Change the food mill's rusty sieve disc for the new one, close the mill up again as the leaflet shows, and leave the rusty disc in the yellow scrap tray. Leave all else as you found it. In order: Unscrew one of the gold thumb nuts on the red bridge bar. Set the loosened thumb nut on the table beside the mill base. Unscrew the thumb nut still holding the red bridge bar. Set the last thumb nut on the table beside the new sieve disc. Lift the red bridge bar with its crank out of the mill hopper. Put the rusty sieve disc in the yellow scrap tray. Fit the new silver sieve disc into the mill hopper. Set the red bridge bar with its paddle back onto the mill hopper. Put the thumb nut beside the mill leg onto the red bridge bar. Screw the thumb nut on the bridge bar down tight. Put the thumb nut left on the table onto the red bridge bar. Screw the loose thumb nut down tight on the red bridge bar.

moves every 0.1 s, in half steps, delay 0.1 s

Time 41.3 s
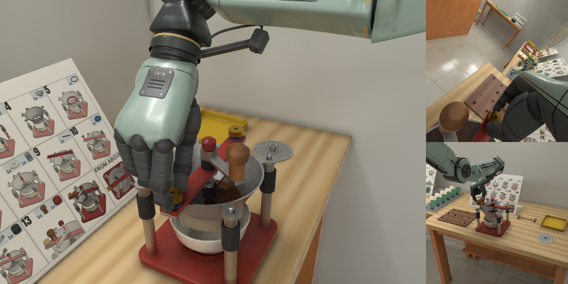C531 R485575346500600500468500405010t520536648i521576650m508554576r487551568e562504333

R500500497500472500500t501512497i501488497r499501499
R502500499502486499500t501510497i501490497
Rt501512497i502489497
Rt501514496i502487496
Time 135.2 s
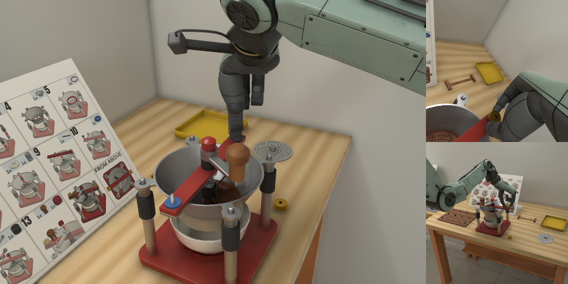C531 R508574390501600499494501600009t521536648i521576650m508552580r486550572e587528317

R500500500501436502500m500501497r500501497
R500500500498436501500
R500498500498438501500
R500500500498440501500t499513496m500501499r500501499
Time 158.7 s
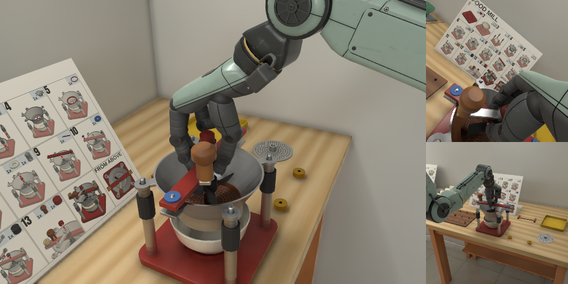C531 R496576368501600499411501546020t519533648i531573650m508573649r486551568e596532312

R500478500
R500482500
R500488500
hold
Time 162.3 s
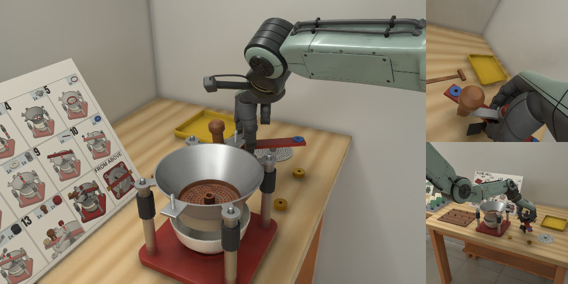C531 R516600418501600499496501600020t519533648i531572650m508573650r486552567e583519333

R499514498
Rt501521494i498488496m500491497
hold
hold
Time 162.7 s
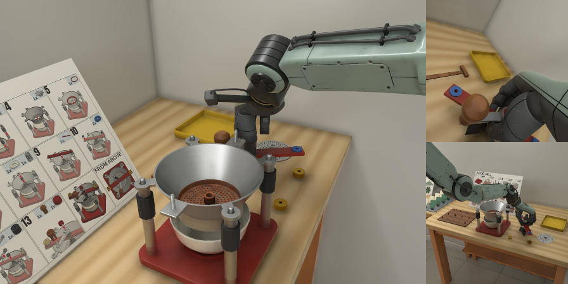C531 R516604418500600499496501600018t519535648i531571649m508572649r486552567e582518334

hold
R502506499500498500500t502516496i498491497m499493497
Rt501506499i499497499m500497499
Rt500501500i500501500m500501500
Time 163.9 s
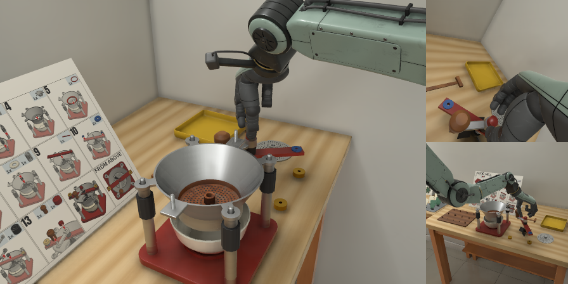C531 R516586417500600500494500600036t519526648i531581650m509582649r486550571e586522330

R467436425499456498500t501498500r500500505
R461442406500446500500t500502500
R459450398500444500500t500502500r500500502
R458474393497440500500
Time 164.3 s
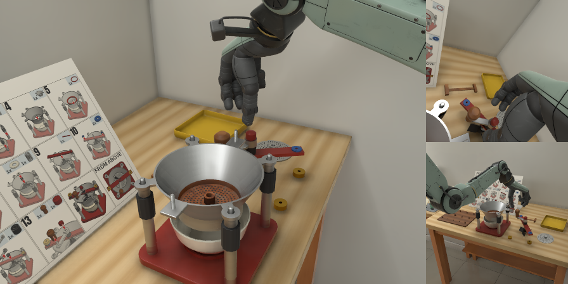C531 R510571403500600500466500594049t519521648i531590650m508590650r486549578e591527322

R457500395497438500500
R459514401497440500500
R466516408497444500500
R473514429498456501500
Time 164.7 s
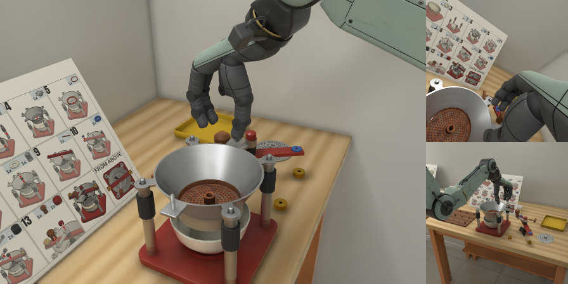C531 R501569380501600500428500570048t519523649i531590650m508590650r486549580e595531315

R481510450498470501500
R489504475
R496502493497496500500
hold
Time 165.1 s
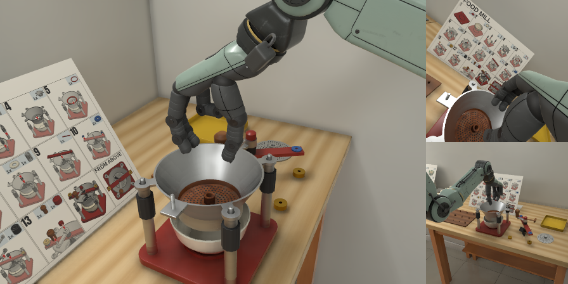C531 R497571369501600500414500551048t519523649i531590650m508590650r486549580e596532312

hold
hold
Rt500496501i499505501m500495497
Rt500486502i496517502m499479485
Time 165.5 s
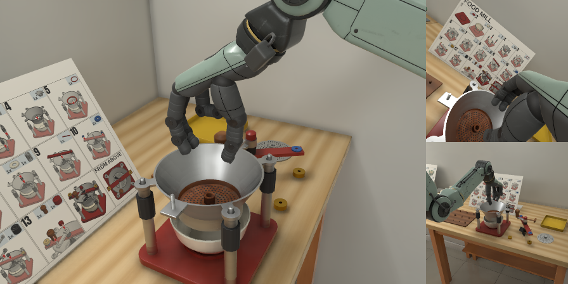C531 R497571369501600499414501550048t519522649i531590650m508590650r486549580e596532313

Rt500474501i494525501m499465462
Rt500471498i493528497m500471451
Rt500479497i492518496m501486459
Rm501497483
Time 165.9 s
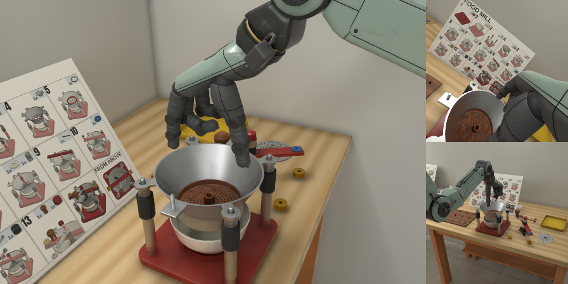C531 R497571369501600499414501550074t519494649i524620650m507554604r486549580e596532313

Ri497503499m500499493
Rm500500496
hold
hold
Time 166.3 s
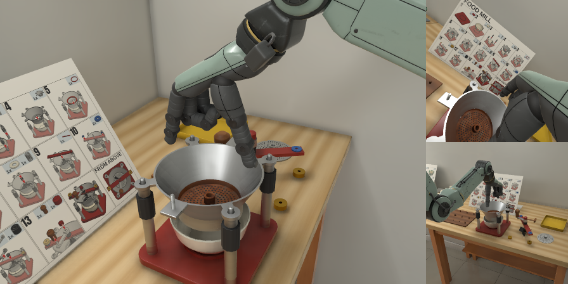C531 R497571369501600499414501550082t519487648i520625648m508553591r486549580e596532313

R502510499t500506501i500498501
R500518497t500509501i500495502
R500522497t500511501i500492502
R499522498t500511500i500490501
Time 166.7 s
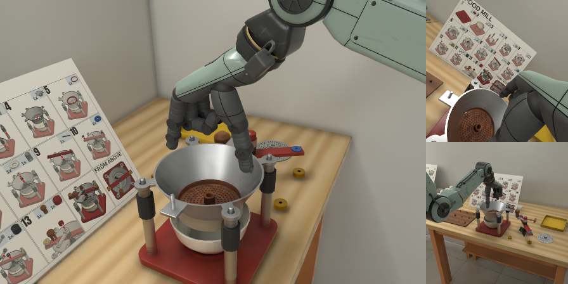C531 R497574369501600499414501550073t519495649i520622649m508553590r486549580e596532312

R500522500t500511500i500491500
R502522499t500511500
R502520499t500511500i500494499
R502520499t500511500i500492500
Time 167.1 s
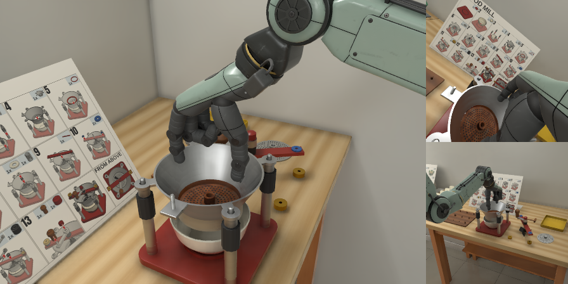C531 R497579368501600499414501550054t519508649i520610650m508553590r486549580e597533312

R500522500t500510500i500490500
R500522500t500509500i500490500
R500520500t500508500i500490500
R500520500t500508500i500490500
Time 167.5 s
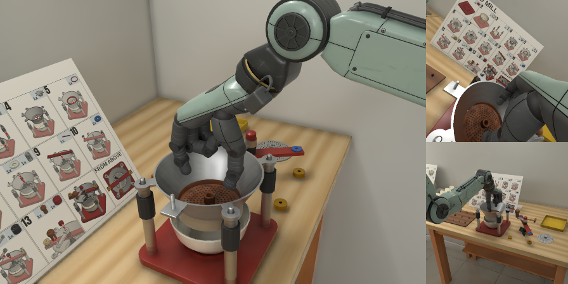C531 R497584368501600499414501550035t519521649i520598650m508553590r486549580e597533312

R500520500t500509500i500489500
R500522500t500508500i500489500
R500522500t500503500i500494500
R498520501t500502500i500495500
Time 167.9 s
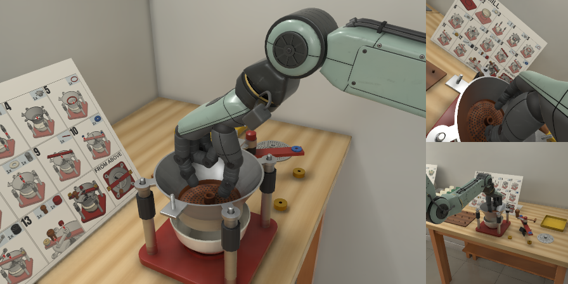C531 R497588368501600499414501550019t519530649i520585650m508553590r486549580e597533312

R500520500t501505499i501493499m500500499r500500499
R500516500t500501500i500497500m501500500r500499500
R500510500m500500501
Rm500500501r500500501
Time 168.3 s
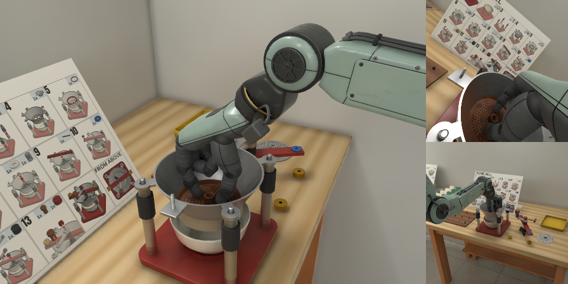C531 R497592368501600499414501550014t520533649i521580650m508553589r486548579e597533312

R500500500
hold
Rt500503500i500497500
Rt500506500i501493500
R500500500500498500500t500506500
Rt500505500i501493500
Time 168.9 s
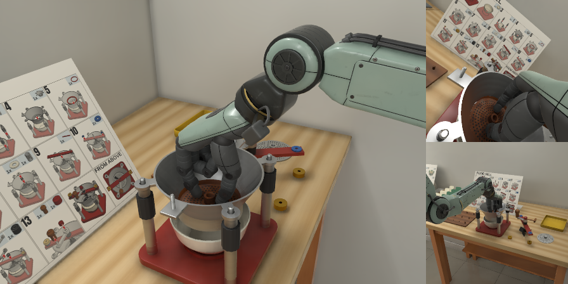C531 R497593369501600499414501550012t519534649i521578651m508552590r486548580e597533312

Rt500505500i501494500
Rt500500499i501494500
Rt500503499i500496499
Rt500507498i500493497m500500498r500500498
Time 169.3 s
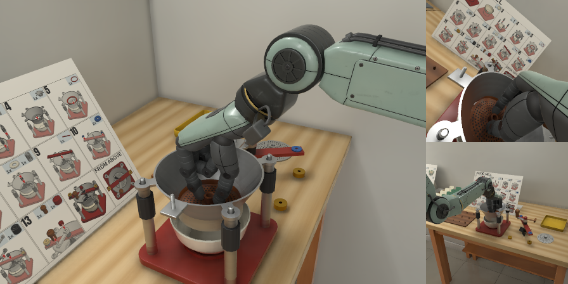C531 R497592368501600499413501550005t520538649i522572651m508553590r486548580e597533312

R503502500500502500500t501512497i501491496m500499496r500500496
Rt501513497i502490497
R500500500500500500500m500500496r500500496
Rt501511497m500500496r500500497
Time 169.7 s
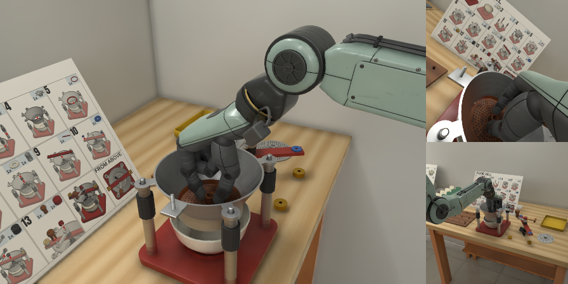C531 R497593368501600499414501550003t519539649i521571650m508552587r486548577e597533311

R500498500t501509497i501491497m500500496r500500497
R500482500t501506498i501494498m500500496r500501497
R500466500t500504499i500495499m500500496r500501497
R500462500m500501497r500501498
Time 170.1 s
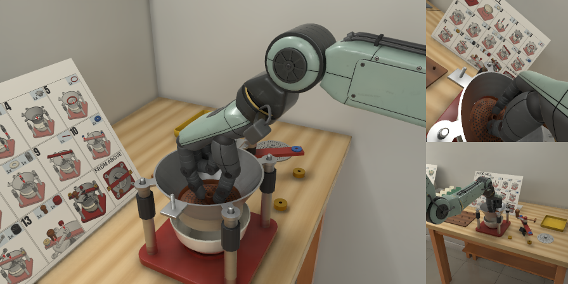C531 R497591368501600499414501550003t519539648i522571650m508552582r486549573e598533311

R500466500t501505499m500501499r500501499
R500478500t501507499i501494498
Rt501508498i501493497
Rt501509498i501492497m500500498r500501499
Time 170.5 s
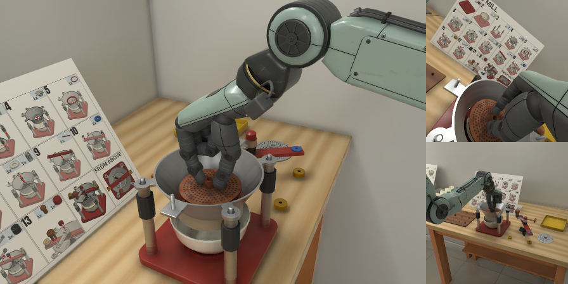C531 R497584368501600499414501550004t519538649i521571651m508553579r486550571e597533312

Ri501491497r500501498
R500496500t501511497i502490497m500501497r500501497
R500478500
R500460500
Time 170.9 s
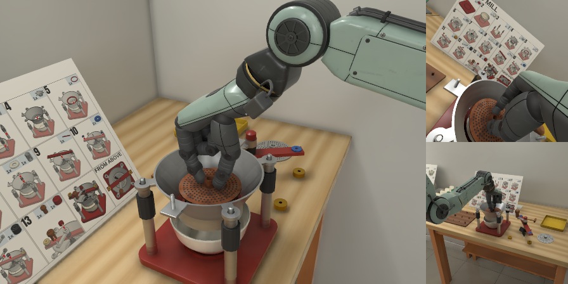C531 R497584368501600499414501550004t520539649i521571650m508554577r486551569e597533312

R500446500t501510497m500500499
R500440503
R487442522500502500500
R474452543500504500500
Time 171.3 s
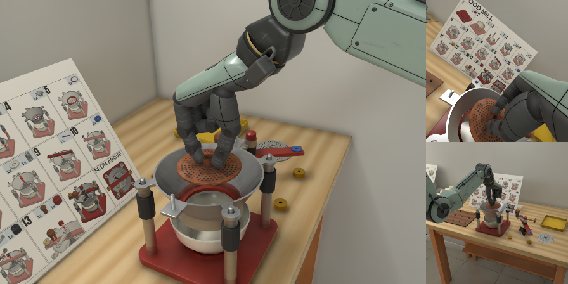C531 R497573369500600500414501550004t520540649i522571650m508554576r486551568e596532312

R464466563499506498500
R459480569499508498500
R466490556500506500500
R480494535
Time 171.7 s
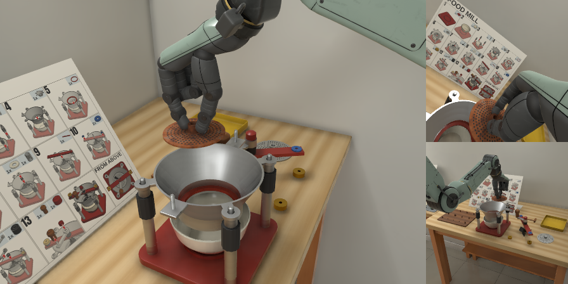C531 R490565381501600499416502554004t520540648i522571650m508554576r486551568e586526321

R492496515501502502500
hold
hold
B503500497
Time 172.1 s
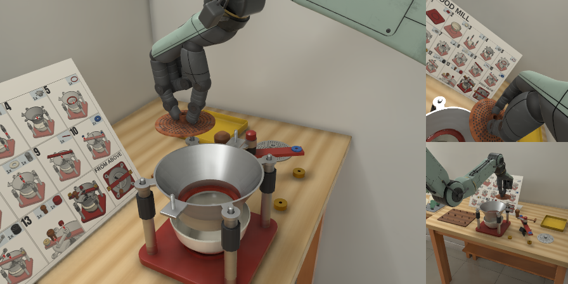C531 R487565386501600499417501556004t519540648i522571650m508554576r486551568e583523324

B511500489
B523500478
R498502507 B534499467
B543498458
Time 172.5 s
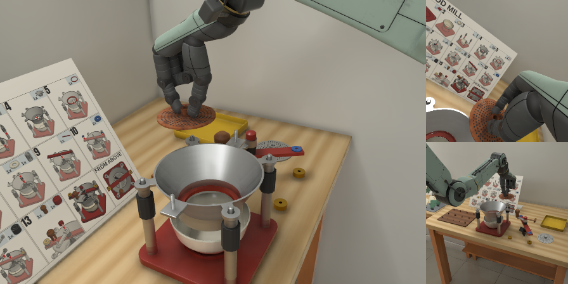C531 R487564393500600500419500558004t519540648i522571650m508554576r486551568e581523329

B550498453
B554498451
R501500501 B555497448
B552497449
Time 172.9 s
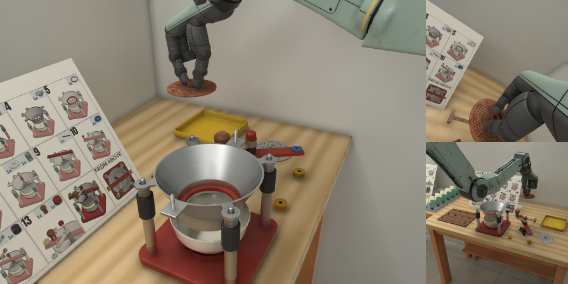C531 R488565429500600499428501569004t519540648i522571650m508554576r486551568e572523352

B548498456
B541499464
B531499471
Rt502510498 B519499480
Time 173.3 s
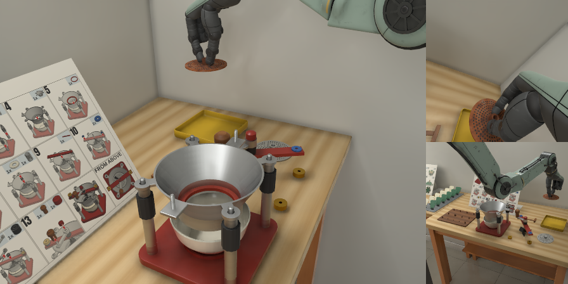C531 R494565464500600499438501578004t519540648i522571650m508554576r486551568e567523375

R502494492 B508500492
R500494491
hold
hold
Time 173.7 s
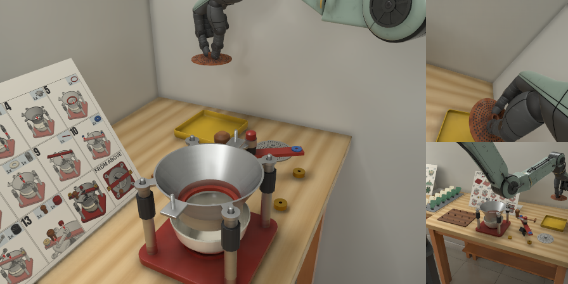C531 R497565472500600499441501581004t520540649i522571650m508554576r486551568e566523381

hold
hold
hold
hold
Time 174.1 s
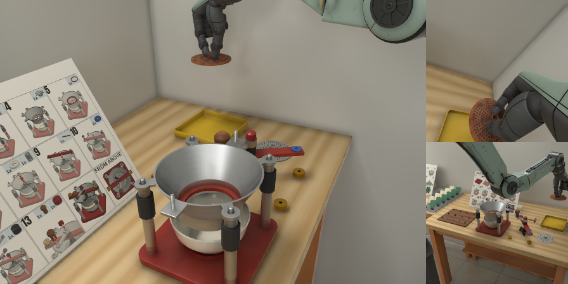C531 R496565472500600499441501581004t520540649i522571650m508554576r486551568e566523381

hold
hold
R499522502
R500544500
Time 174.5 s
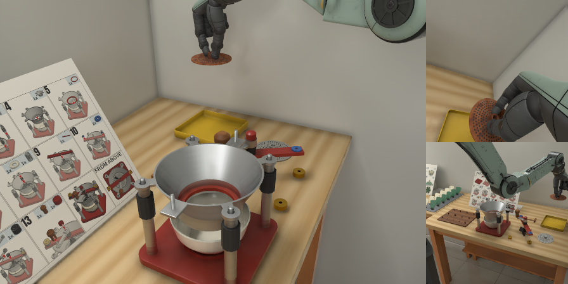C531 R497565472500600499441501581004t520540649i522571650m508554576r486551568e566523381

R501566498
R499578497
R500590496
R500596496
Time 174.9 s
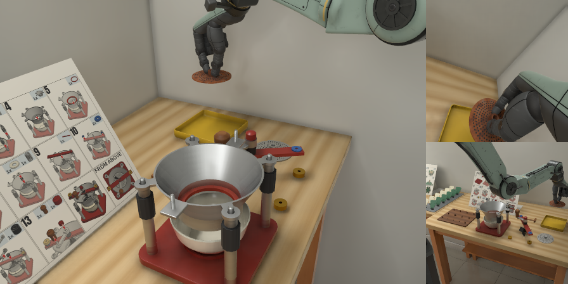C531 R497578472500600499441501581004t520540649i522571650m508554576r486551568e567524380

R501596498
R503590499
R501582498
R499570497
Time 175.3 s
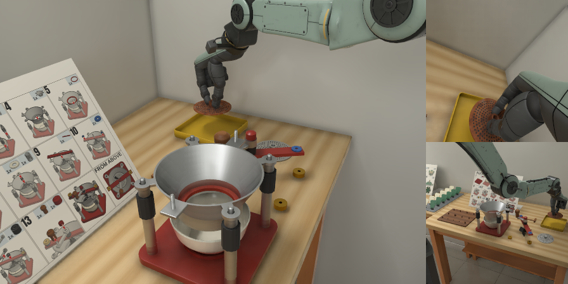C531 R497599471501600498441502581003t520540649i522571650m508554576r486551568e566523381

R500552496
R501536498
R500526500
R500520500
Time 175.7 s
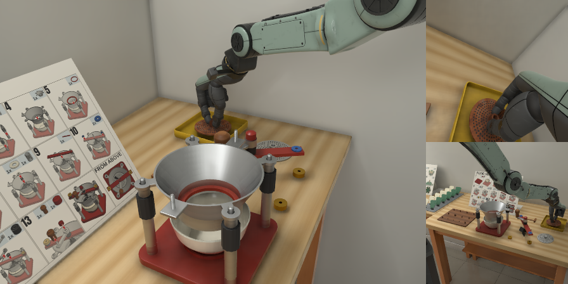C531 R497612471500600499441501581003t520540649i522571650m508554576r486551568e563520385

R500510500
hold
hold
Rt502507498i501492498
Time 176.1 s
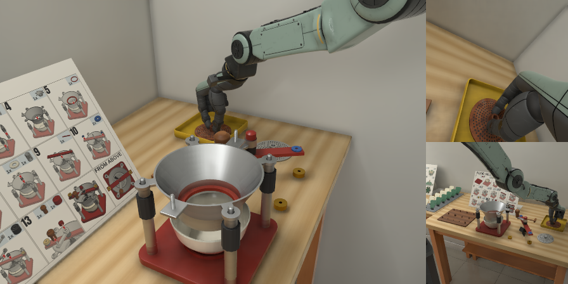C531 R497614471500600499441501581003t520540649i522571650m508554576r486551568e562518387

Rt500502499i500497499
Rt500499500i500501500
R500498500
R501478498i500501500
R505458496t500499500i500501500
R517456486500502500500t500497500i500503500m500500502r500499502
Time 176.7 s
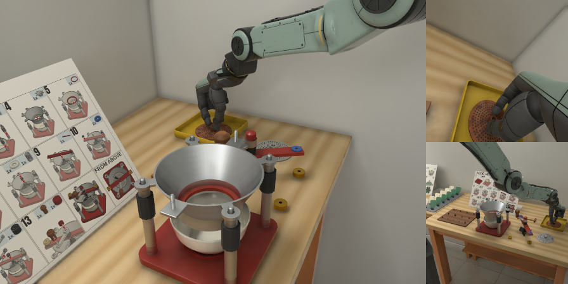C531 R497611471500600499441501581006t520538649i522572650m508554576r486551568e563519385

R531462478t500494500i499507500m500499506r500499506
R546474471500504500500t500492500i498509500m500496507r500497508
R567488462498506499500t500491500i498510500m500500506r500498508
R583500450498508499500m500501505r500499506
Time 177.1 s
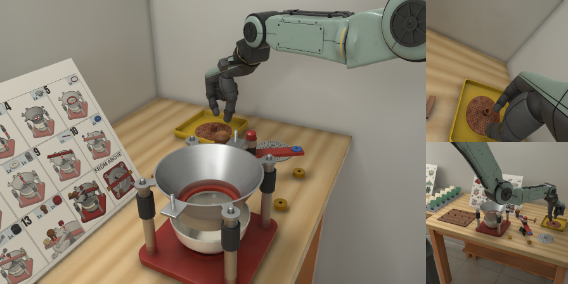C531 R505604465500600500443500582015t520531649i521580650m508551582r486549574e571528375

R586502445500508500500m500501505
R587502443498508499500m500499504r500500502
R583502446498508499500m500500504
R573504451498506499500
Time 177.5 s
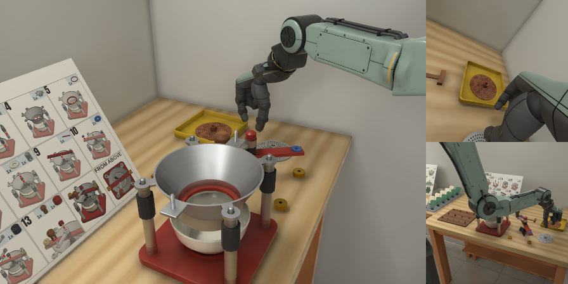C531 R524604453500600499448500585023t520527649i520585650m508552588r486548579e584536358

R554504464498504499500
R536504477498504499500
hold
R504502497
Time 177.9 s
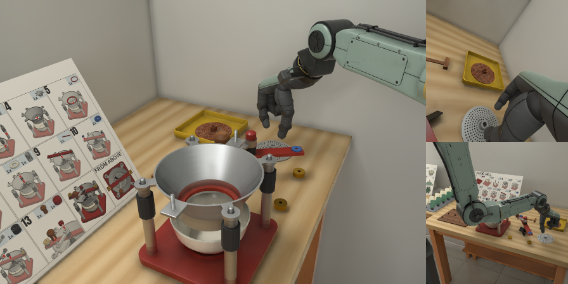C531 R534604446500600499451501587023t520527649i520585650m508553590r486548579e592539346

hold
hold
R502516501t500504500i500495500
R502530501t500504499i500496499
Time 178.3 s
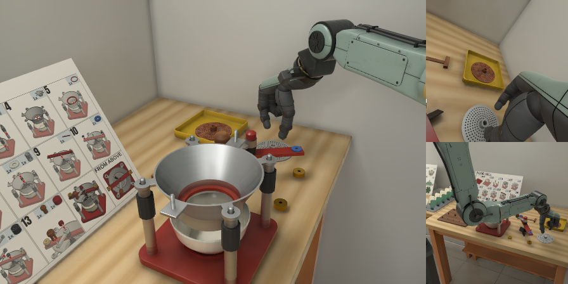C531 R534605446500600499451501587023t520527649i520585650m508553590r486548579e592539346

R500536500t500508499i501492499m500500498r500500498
R499536502t499502500i500499500m499500500r500500501
R500532500t500501500i500497500r501500500
R501526498i500502500m500500501r500500501
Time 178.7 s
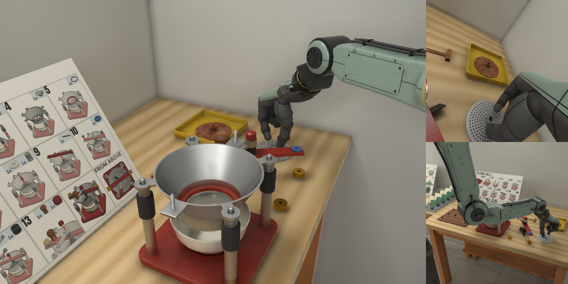C531 R534613446500600498451501587015t519532648i520580650m508553589r486548579e591539347

R501514498i500501500
hold
hold
R499500502t500501500i500499500
R499500502501498498500t500504500i500495500
